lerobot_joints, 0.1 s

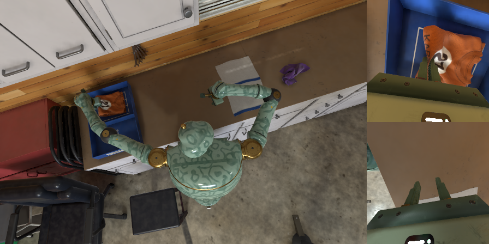R joints 106 36 -74 121 131 -115 16, 440 -89 134, 18 17 -97, 93 29 23, 39. L joints 112 67 -99 37 125 -95 10, 527 700 70, 26 6 -96, 20 -98 -1, 5. Torso joints 251. Base. Camera -69 7 1246, 32 8 -94, -7 -99 -11
{"right_j1.pos": 106.1, "right_j2.pos": 35.7, "right_j3.pos": -73.9, "right_j4.pos": 120.8, "right_j5.pos": 130.9, "right_j6.pos": -114.7, "right_j7.pos": 15.8, "right_grip.pos": 35, "left_j1.pos": 112.0, "left_j2.pos": 66.9, "left_j3.pos": -98.9, "left_j4.pos": 37.2, "left_j5.pos": 124.6, "left_j6.pos": -94.5, "left_j7.pos": 9.9, "left_grip.pos": 4, "t1.pos": 251.5, "forward.pos": 0.0, "left.pos": 0.0, "turn_left.pos": 0.0}

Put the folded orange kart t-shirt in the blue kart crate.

{"right_j1.pos": 106.1, "right_j2.pos": 35.7, "right_j3.pos": -73.9, "right_j4.pos": 120.8, "right_j5.pos": 130.9, "right_j6.pos": -114.7, "right_j7.pos": 15.8, "right_grip.pos": 35, "left_j1.pos": 111.7, "left_j2.pos": 67.4, "left_j3.pos": -98.9, "left_j4.pos": 38.0, "left_j5.pos": 124.4, "left_j6.pos": -94.0, "left_j7.pos": 10.0, "left_grip.pos": 0, "t1.pos": 251.5, "forward.pos": 0.0, "left.pos": 0.0, "turn_left.pos": 0.0}
